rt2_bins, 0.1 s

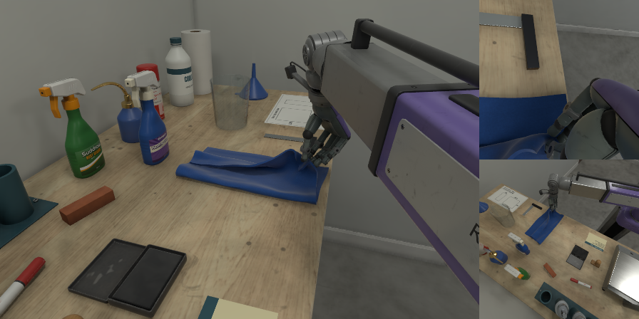R 320 -619 56, 33 34 -88, -62 -62 -47, 0, tips 14 35 122, 21 50 120, 4 49 123, -13 48 119, -28 50 106. Camera 278 4 405, 27 -82 -50, -95 -31 -1

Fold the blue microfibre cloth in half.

0 127 125 123 129 127 127 255 128 128 128 128 128 128 128 128 128 128 128 128 128 128 128
